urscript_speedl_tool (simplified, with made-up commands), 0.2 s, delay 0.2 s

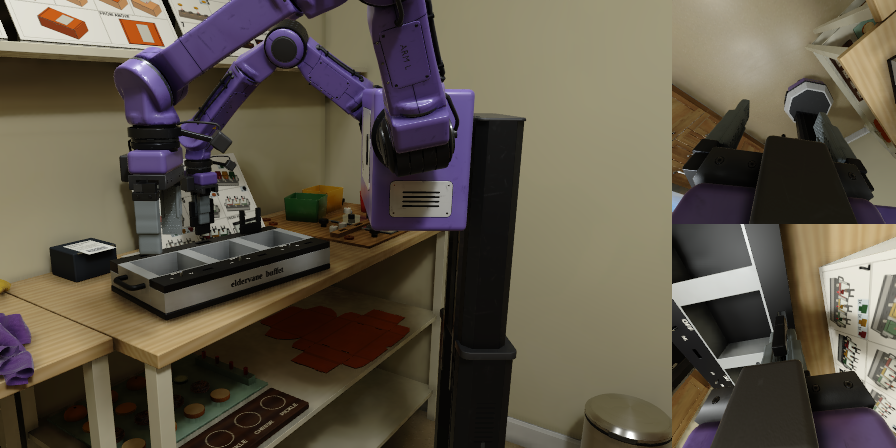R -346 328 1394, 1 100 0, -72 0 69, 11. L -245 203 756, 0 100 0, -2 0 100, 94. Base. Camera 472, 0 24 97, 100 -1 0

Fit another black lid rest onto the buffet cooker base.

right: speedl(in_tool([0.000, 0.000, 0.000, 0.00, 0.00, 0.00]), a=5)
right: rq_move(255)
left: speedl(in_tool([0.000, 0.000, 0.000, 0.00, 0.00, 0.00]), a=5)
left: rq_move(0)
set_base([0.000, 0.000, 0.00])
